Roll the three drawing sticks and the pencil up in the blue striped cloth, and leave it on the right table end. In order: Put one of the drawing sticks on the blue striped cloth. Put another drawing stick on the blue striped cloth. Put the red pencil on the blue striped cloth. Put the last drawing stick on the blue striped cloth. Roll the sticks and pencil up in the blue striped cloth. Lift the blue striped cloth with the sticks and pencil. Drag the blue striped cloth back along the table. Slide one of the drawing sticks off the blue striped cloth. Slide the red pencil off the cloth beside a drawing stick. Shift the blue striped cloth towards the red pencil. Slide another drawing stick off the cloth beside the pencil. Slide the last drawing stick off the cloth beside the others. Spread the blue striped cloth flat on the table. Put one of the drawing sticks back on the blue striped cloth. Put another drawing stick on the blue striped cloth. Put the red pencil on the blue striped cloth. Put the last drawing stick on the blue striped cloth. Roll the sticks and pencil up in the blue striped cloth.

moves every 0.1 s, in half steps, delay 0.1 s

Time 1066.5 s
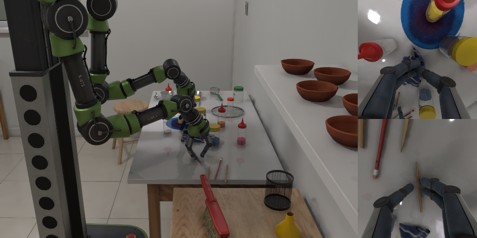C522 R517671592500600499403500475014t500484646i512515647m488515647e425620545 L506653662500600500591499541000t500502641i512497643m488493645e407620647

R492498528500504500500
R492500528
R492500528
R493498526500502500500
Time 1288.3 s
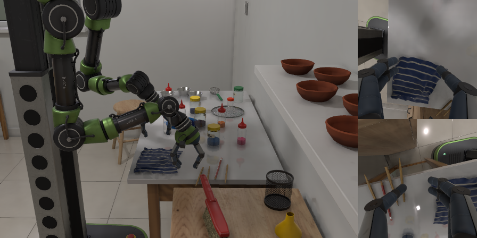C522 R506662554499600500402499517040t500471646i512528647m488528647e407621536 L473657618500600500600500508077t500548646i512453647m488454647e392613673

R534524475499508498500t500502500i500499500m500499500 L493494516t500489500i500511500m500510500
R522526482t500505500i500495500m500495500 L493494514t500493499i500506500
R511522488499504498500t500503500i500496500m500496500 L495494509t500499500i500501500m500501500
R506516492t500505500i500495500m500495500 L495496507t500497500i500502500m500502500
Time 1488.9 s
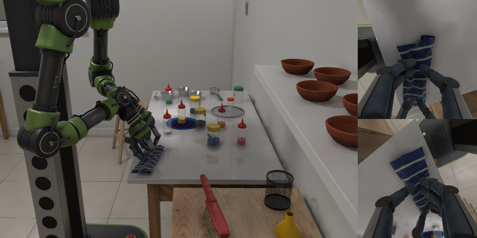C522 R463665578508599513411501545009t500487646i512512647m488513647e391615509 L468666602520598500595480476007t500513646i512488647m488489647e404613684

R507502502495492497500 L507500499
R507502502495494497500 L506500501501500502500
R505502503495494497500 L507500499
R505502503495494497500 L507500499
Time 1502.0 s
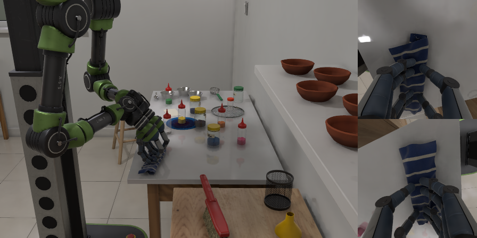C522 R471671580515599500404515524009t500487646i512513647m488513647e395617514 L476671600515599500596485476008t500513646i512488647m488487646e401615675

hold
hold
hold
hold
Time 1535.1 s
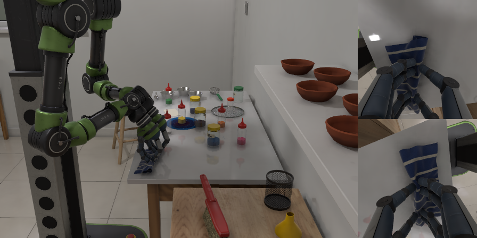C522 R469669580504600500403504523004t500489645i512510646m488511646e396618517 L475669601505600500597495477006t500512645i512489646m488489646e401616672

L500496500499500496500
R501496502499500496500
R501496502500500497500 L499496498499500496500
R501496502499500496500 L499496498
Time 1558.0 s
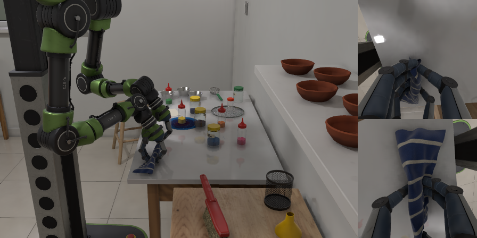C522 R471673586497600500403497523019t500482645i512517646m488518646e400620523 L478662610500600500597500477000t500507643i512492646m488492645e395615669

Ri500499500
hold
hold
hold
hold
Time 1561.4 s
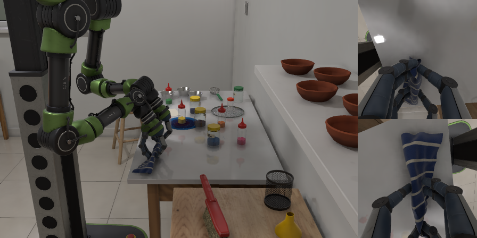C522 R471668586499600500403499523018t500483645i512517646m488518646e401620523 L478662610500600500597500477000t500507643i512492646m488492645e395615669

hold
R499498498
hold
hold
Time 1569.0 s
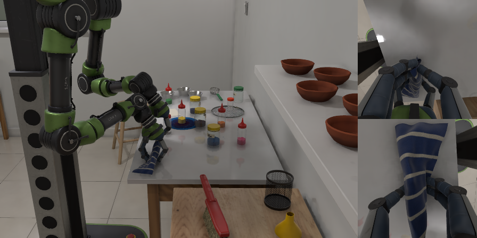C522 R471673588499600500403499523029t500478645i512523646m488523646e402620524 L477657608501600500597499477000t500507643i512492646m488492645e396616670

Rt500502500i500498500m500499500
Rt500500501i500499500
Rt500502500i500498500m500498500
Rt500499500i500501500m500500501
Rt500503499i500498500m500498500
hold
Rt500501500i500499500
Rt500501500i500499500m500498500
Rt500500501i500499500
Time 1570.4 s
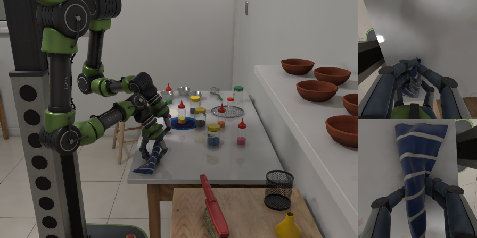C522 R471673588499600500403499523021t500481645i512519647m488518647e402620524 L477657608501600500597499477000t500507643i512492646m488492645e396616670

hold
Rt500502499m500498499
Ri500498499
Rt500502500
Rm500499500
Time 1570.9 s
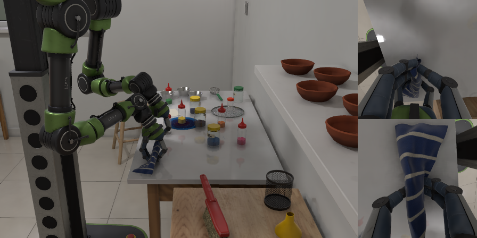C522 R471673588499600500403499523016t500484644i512517646m488516646e402620524 L477657608501600500597499477000t500507643i512492646m488492645e396616670

hold
hold
Rm500499500
hold
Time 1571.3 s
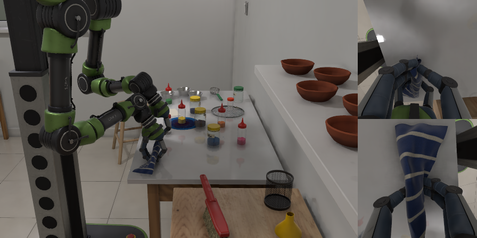C522 R471673588499600500403499523014t500485645i512516646m488516646e402620524 L477657608501600500597499477000t500507643i512492646m488492645e396616670

hold
Ri500499500
hold
hold
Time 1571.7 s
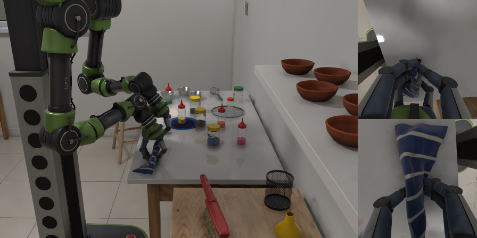C522 R471673588499600500403499523013t500485645i512516646m488515646e402620524 L477657608501600500597499477000t500507643i512492646m488492645e396616670

Rt500501499
hold
Rt500501500
hold
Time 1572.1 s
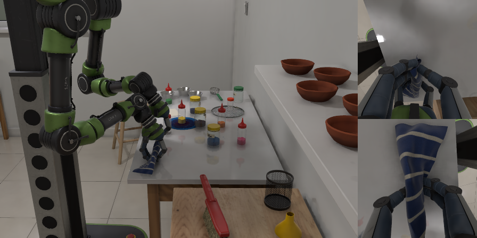C522 R471673588499600500403499523012t500486644i512516646m488515646e402620524 L477657608501600500597499477000t500507643i512492646m488492645e396616670

hold
Rm500499500
R499498498
R499496498
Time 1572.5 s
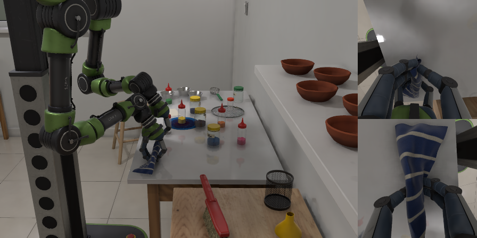C522 R471673588499600500403499523012t500486645i512516646m488515646e402620524 L477657608501600500597499477000t500507643i512492646m488492645e396616670

R499494498i500499500
R499492498
R499490498
R500490500
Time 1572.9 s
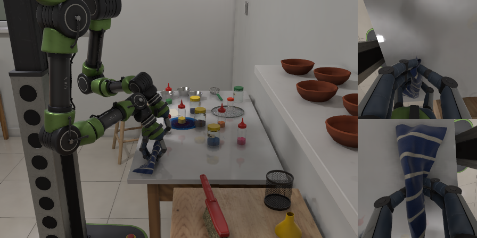C522 R471672588499600500403499523011t500486645i512515646m488514646e402620524 L477657608501600500597499477000t500507643i512492646m488492645e396616670

R500490500t500501500
R500490500
R499490498
R499490498m500499500
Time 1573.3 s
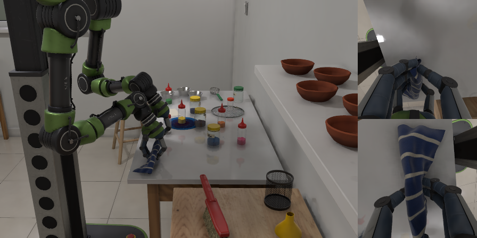C522 R471671588499600500403499523011t500487645i512515646m488514646e402620524 L477657608501600500597499477000t500507643i512492646m488492645e396616670

R499490498
R499490498i500499500
R500492500
R500494500
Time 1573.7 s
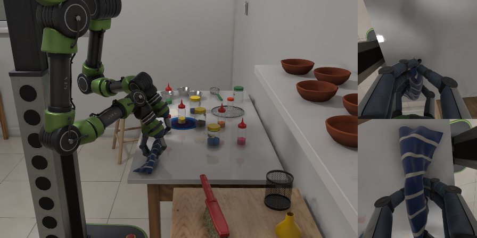C522 R471669587499600500403499523010t500487645i512515646m488513646e402620524 L477657608501600500597499477000t500507643i512492646m488492645e396616670

R500496500
hold
hold
hold
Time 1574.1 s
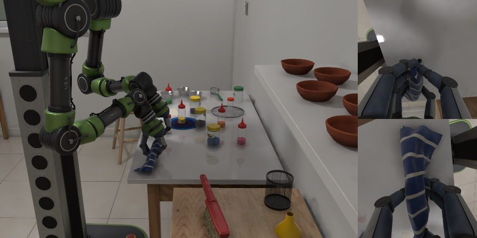C522 R472668587499600500403499523010t500487645i512514646m488513646e402620524 L477657608501600500597499477000t500507643i512492646m488492645e396616670

hold
hold
hold
hold
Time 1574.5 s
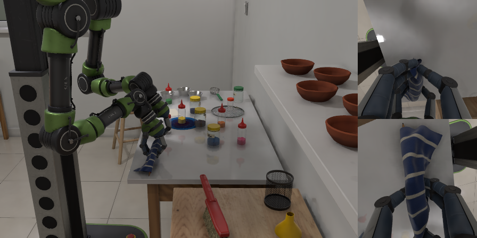C522 R472668587499600500403499523010t500487645i512514646m488513646e402620524 L477657608501600500597499477000t500507643i512492646m488492645e396616670

hold
hold
hold
hold
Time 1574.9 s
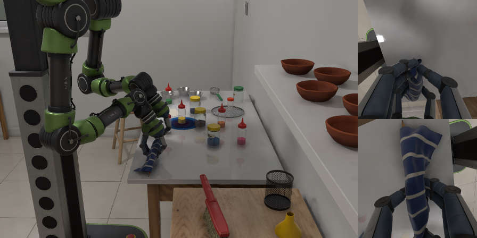C522 R472668587499600500403499523010t500487645i512514646m488513646e402620524 L477657608501600500597499477000t500507643i512492646m488492645e396616670

hold
hold
hold
hold
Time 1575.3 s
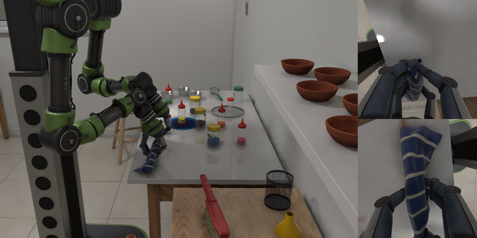C522 R472668587499600500403499523010t500487645i512514646m488513646e402620524 L477657608501600500597499477000t500507643i512492646m488492645e396616670

hold
hold
hold
R498502501 L498504501
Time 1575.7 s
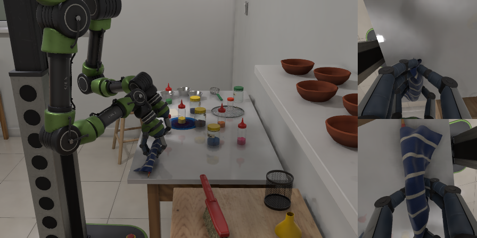C522 R472668587499600500403499523010t500487645i512514646m488513646e402620524 L477657608501600500597499477000t500507643i512492646m488492645e396616670

R498508501497502500500 L498510501497500500500
R498510501496500501500 L500514503496498501500
R500510503494500499500 L499514506496498501500
R500508503496500501500 L499514506496498501500
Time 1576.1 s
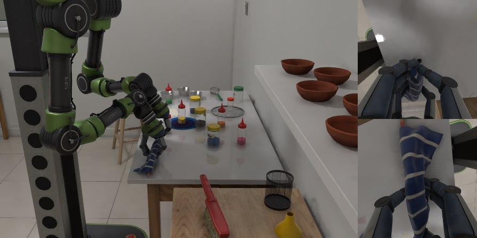C522 R472669587499600498403499524010t500487645i512514646m488513646e402620525 L477659609501600498597499477000t500507643i512492646m488492645e395615670

R501508502493500501500 L499514506496500501500
R501508502494500502500 L500514503494500502500
R500508500493500501500 L501512504493498501500
R498506501493500501500 L501512504493498501500
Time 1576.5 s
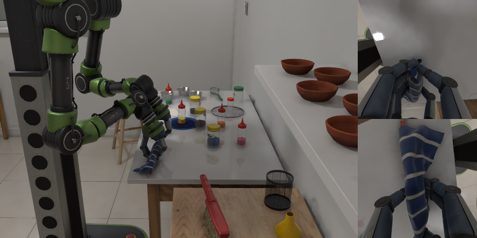C522 R472671588498600495403500524010t500487645i512514646m488513646e404620526 L477661609500600496597499477000t500507643i512492646m488492645e393615670

R498504501493500501500 L501512504493498501500
R500502503493500504500 L498512504
R500502503493500504500 L498510504494498502500
R500502503491500502500 L499508506493498501500
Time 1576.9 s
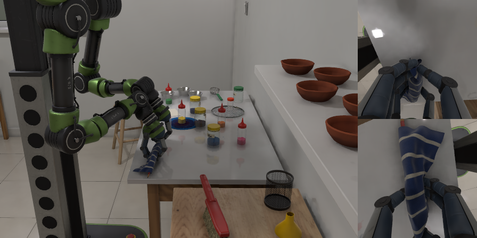C522 R472672588497599490403500524010t500487645i512514646m488513646e405621528 L478663610499600491598499479000t500507643i512492646m488492645e391614669

R498502501491500502500 L499508506493498501500
R501500502491500502500 L499508506493498501500
R500498503491500502500 L501506504493498501500
R500498503491500502500 L501506504491498502500
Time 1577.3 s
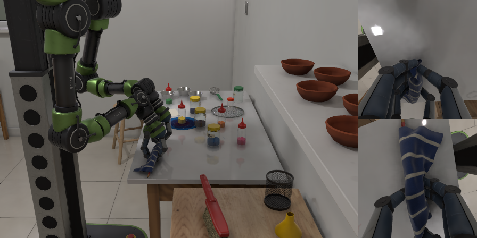C522 R472672588496599485403499524010t500487645i512514646m488513646e407621531 L477665611498599487598499480000t500507643i512492646m488492645e389614668

R500498503491500502500 L501506504491498502500
R500498503491500502500 L501506504491498502500
R500496503490500503500 L501504504493498501500
R500492503490500503500 L501500504491498502500
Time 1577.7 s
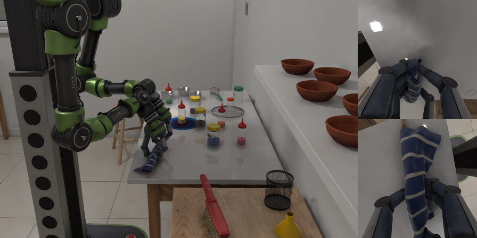C522 R472672589494598480403499524010t500487645i512514646m488513646e409621533 L478666612497598482598499481000t500507643i512492646m488492645e387613667

R500490500490500503500 L501496504490498500500
R500486500490500500500 L501494504488498502500
R500486500488500502500 L501492504488498502500
R500484503490500503500 L501490504488496502500
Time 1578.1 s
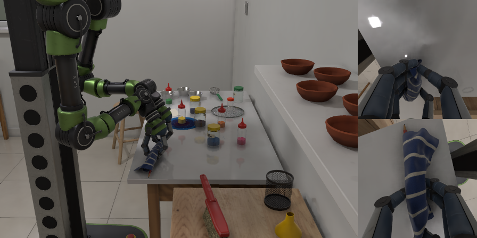C522 R472671589493596474403499524010t500487645i512514646m488513646e411621536 L478666613497597476598499482000t500507643i512492646m488492645e384613664

R500482503490500503500 L503488503490496500500
L501492502493498501500
hold
hold
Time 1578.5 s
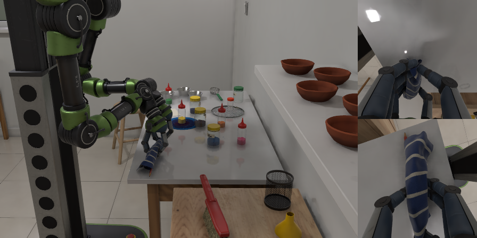C522 R472668589492594468403499524010t500487645i512514646m488513646e413621539 L479664613496595470599499484000t500507643i512492646m488492645e382612662

hold
hold
hold
hold
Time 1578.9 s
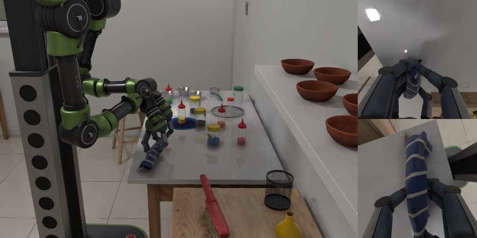C522 R472668589491594468403499524010t500487645i512514646m488513646e413621539 L479664613496595470599499484000t500507643i512492646m488492645e382612662

hold
hold
hold
hold
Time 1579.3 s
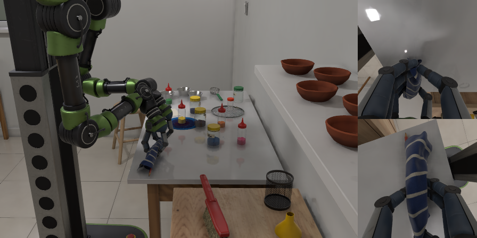C522 R472668589492594468403499524010t500487645i512514646m488513646e413621539 L479664613496595470599499484000t500507643i512492646m488492645e382612662

hold
hold
hold
hold
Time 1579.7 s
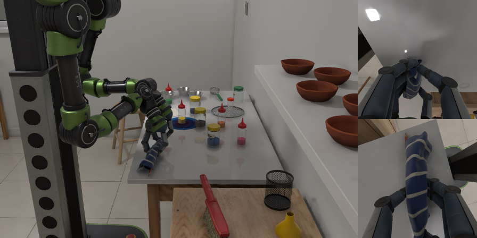C522 R472668589492594468403499524010t500487645i512514646m488513646e413621539 L479664613496595470599499484000t500507643i512492646m488492645e382612662

hold
hold
hold
hold
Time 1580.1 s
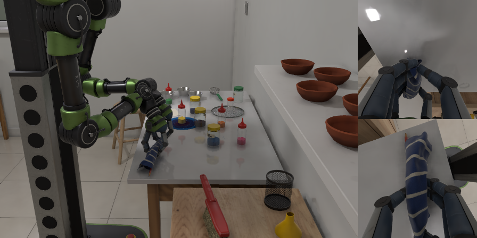C522 R472668589492594468403499524010t500487645i512514646m488513646e413621539 L479664613496595470599499484000t500507643i512492646m488492645e382612662

hold
hold
hold
hold
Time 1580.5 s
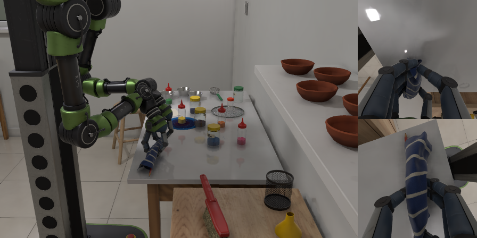C522 R472668589492594468403499524010t500487645i512514646m488513646e413621539 L479664613496595470599499484000t500507643i512492646m488492645e382612662

hold
hold
hold
R500498500 L496502501497500500500
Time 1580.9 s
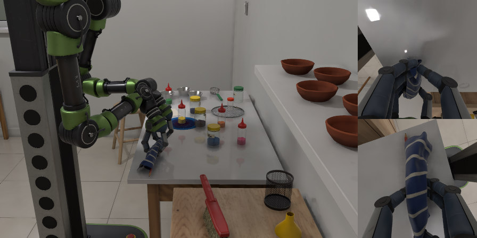C522 R472668589492594468403499524010t500487645i512514646m488513646e413621539 L479664613496595470599499484000t500507643i512492646m488492645e382612662

R501498502498498501500 L491504502496500501500
R503496503497496503500 L493504504494498502500
R503496503497494503500 L494502502494498502500
R503496503 L498502504494498502500
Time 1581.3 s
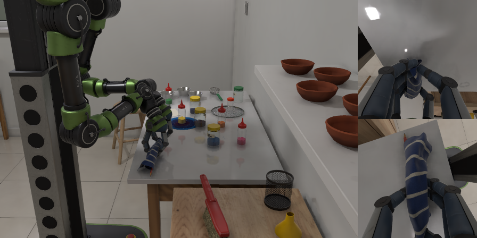C522 R472668589491594467403499523010t500487645i512514646m488513646e414621540 L478665613496595468599499484000t500507643i512492646m488492645e381612661

R503496503497494500500 L498500504493498501500
R503494503497494500500 L498500504494496499500
R503494503497494500500 L498500504494496499500
R504494502497494500500 L498500504496496501500
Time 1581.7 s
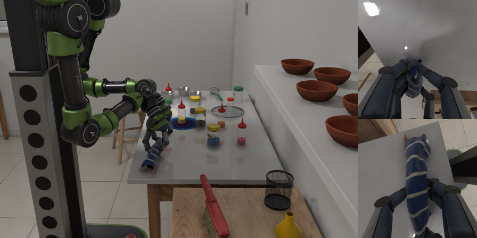C522 R473667590492593465402499520010t500487645i512514646m488513646e414621541 L478665614496593464599499486000t500507643i512492646m488492645e379611659

R504496502497494500500 L498500504496496501500
R507494502497494500500 L499498506496496501500
R505494503496492501500 L501498504494496499500
R505492503496492501500 L501498504494496499500
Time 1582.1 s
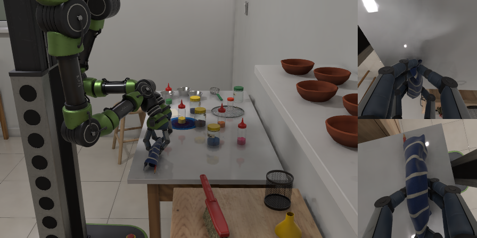C522 R474666590493593463401499516010t500487645i512514646m488513646e415621541 L478665615496592461599499488000t500507643i512492646m488492645e378611658

R505494503496492501500 L501500504496494501500
R507492505496492501500 L499500506496494501500
R507494505494492499500 L499500506496494501500
R507492505493492501500 L499498506496494501500
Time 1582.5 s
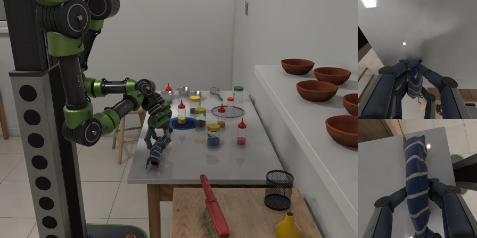C522 R475665591494592460401499511010t500487645i512514646m488513646e415621543 L478665616497591458600499492000t500507643i512492645m488492645e377611656

R508494504493492501500 L501496504496494501500
R509492505493492501500 L501496504496494501500
R509492505494492499500 L502498506497494500500
L501498504497496500500
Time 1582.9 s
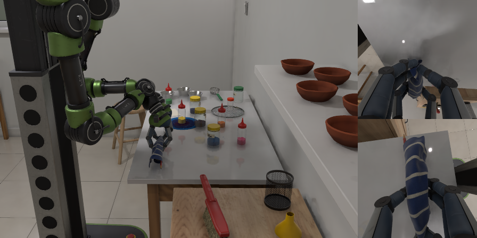C522 R477664592496590456400499506010t500487645i512514646m488513646e417621545 L478664617498590456600500495000t500507643i512492645m488492645e376610654

R501496502497496500500
R500498500
L499500498
hold
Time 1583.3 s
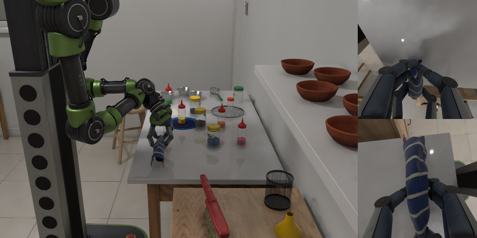C522 R478663593497589454400499504010t500487645i512514646m488513646e417621546 L479664617499589454600500497000t500507643i512492645m488492645e376610653

hold
hold
hold
hold
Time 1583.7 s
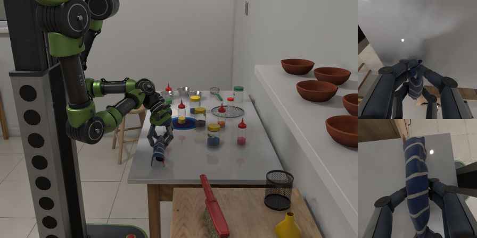C522 R478663593497589454400499503010t500487645i512514646m488513646e417621546 L479664617499589454600500497000t500507643i512492645m488492645e376610653

hold
hold
hold
hold
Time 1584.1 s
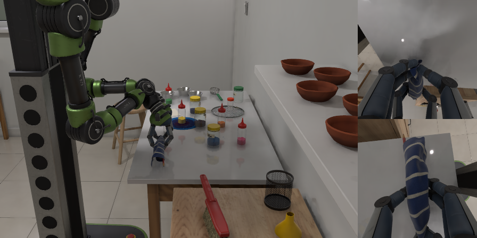C522 R478663593497589454400499503010t500487645i512514646m488513646e417621546 L479664617499589454600500497000t500507643i512492645m488492645e376610653

hold
hold
R503496500500500497500 L504496499500498497500
R504492502 L507492499
